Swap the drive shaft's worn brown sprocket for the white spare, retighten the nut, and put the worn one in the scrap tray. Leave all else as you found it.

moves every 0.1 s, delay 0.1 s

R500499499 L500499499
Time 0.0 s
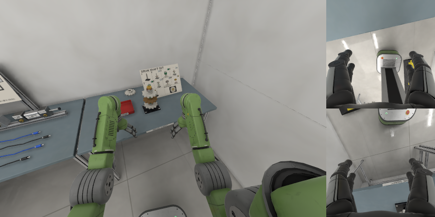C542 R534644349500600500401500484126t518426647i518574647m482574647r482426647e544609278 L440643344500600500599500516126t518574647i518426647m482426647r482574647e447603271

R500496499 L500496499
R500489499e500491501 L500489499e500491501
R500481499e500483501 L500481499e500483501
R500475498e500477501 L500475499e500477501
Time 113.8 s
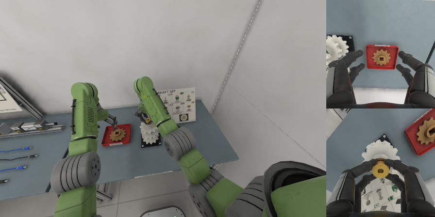C543 R479631364500600500417500556016t519484645i518517645m482516645r482484644e517591300 L418629348500600499401500484080t518548646i518452647m482453646r482548646e438591277

R501498498500557500500e499499502
R501498498500558500500e499499502
R501498498500558500500
R501498498500554500500t499518491i501472485m501473486r501527486
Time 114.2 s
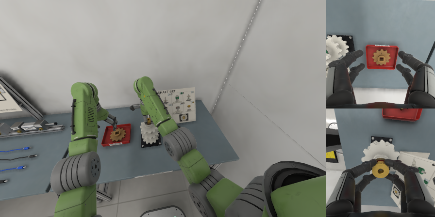C543 R479631364500600500484500599016t519484645i518517645m482516645r482484644e517591300 L418629348500600499401500484080t518548646i518452647m482453646r482548646e438590277

R501498499501536500500t500506498i500490497m500490497r500510497
R501498499500517500500t500499500i500500501m500501500r500499500
R501498498500506500500i500501500
R501499498500500500500t500499499i500501499m500501499r500499499
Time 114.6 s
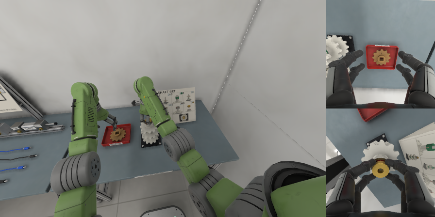C542 R479631364500600500529500596021t520482646i518518646m482518645r482482645e516594301 L418629348500600500401500484080t518548646i518452647m482453646r482548646e438590277

R501499499500481500500t500499499i500501499m500501499r500499499
R501499499500459500500t499495500i500505500m500505500r500495500
R501499498500448500500t499492501i500507500m500508501r500493501
R501499498500445500500t499492502i500506501r500493502
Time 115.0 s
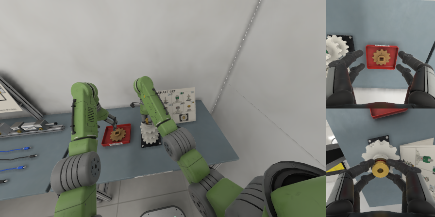C542 R479631364500600500492500600028t519478645i518522646m482521645r482478645e516593301 L418629348500600499401500484080t518548646i518452647m482453646r482548646e438590277

R501499499500445500500t500496501m500504501r500496501
R501499500500445500500
R501500499500446500500
R502499499500446500500e500495500
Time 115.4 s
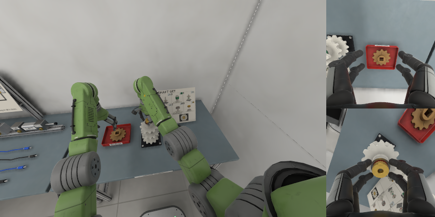C542 R478631364500600500424500565038t519473646i518527646m482527646r482473646e517589300 L418629348500600499401500484080t518548646i518452647m482453646r482548646e438590277

R502499498500446500500e500499502
R501499499500446500500e499500501
R501499499500446500500e499500501
R501499499500446500500e499500501
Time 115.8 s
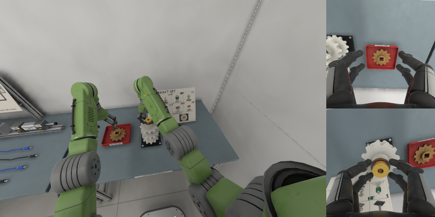C542 R478631364500600500400500493038t519473646i518527646m482527646r482473646e517588299 L418629348500600500401500484080t518548646i518452647m482453646r482548646e438590277

R501500499500446500500e499501502
R501500499500446500500e499500502
R501499498500445500500e499500501
R501499498500445500500e499500501
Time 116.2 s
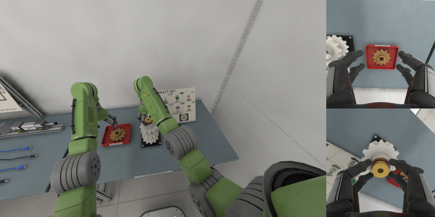C542 R478631364500600500434500425038t519473646i518527646m482527646r482473646e517587300 L418629348500600499401500484080t518548646i518452647m482453646r482548646e438590277

R501499498500446500500e499500501
R502499499500446500500e499500502
R502499499500445500500e499500501
R501499499500446500500e499500501
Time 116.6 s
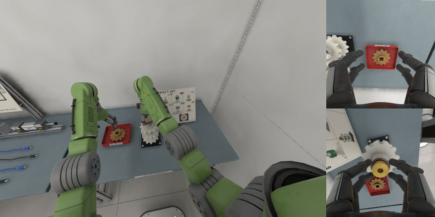C542 R478631364500600500497500400038t519473646i518527646m482527646r482473646e517587300 L418629348500600499401500484080t518548646i518452647m482453646r482548646e438590277

R501499499500446500500e499500501
R501500499500446500500e500501501
R501499499500445500500e500500500
R501499499500445501500e500500500
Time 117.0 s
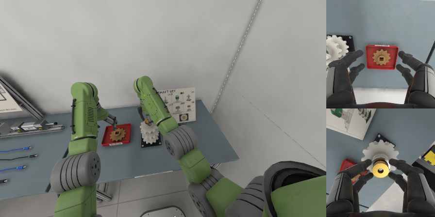C542 R478631364500600500575499433038t519473646i518527646m482527646r482473646e517587300 L418629348500600499401500484080t518548646i518452647m482453646r482548646e438590277

R501499499500445501500e500500500
R502500499500450500500t500502500i500498500m500498500r500502500e500501500
R502499498500470500500t500508500i500492500m500493500r500508500
Rt500511500i500489500m500489500r500511500
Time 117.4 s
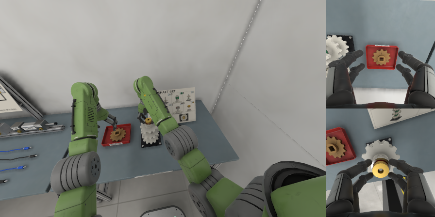C542 R479631364500600500600500500036t519474646i518526646m482526646r482474646e517587300 L418629348500600499401500484080t518548646i518452647m482453646r482548646e438590277

R501499499500502500500t500503499i500495499m500495499r500505499
R501499499500505500500t500512495i500482493m500482493r500518493
R501499499501505500500t500521490i500469484m500470485r500530485
R501499499501504500500t500519492i500472487m500473488r500527488
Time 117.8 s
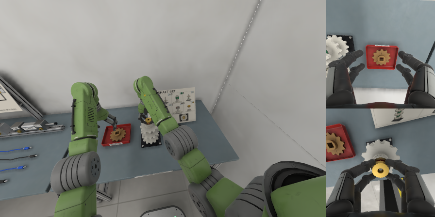C542 R479631364500600499600500499020t519482645i518518645m482517645r482483645e517587300 L418629348500600499401500484080t518548646i518452647m482453646r482548646e438590277

Rr500525488
hold
hold
Rt499519491i500470485m500472486r500529486
R501498499500504500500t499517492i500474487m500475488r500525488
